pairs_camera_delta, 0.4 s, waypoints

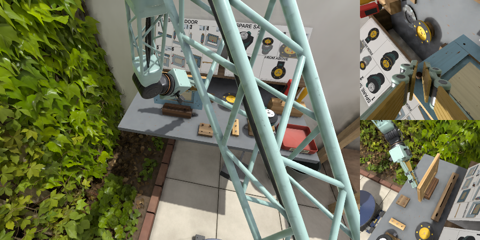R 100 -169 861, 64 -11 76, -69 36 63, 11. Camera 1582, 0 -66 -75

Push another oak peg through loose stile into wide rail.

position x=+2 y=-6 z=+5 rotation rx=+0.2 ry=-0.2 rz=-0.1 grip=-11
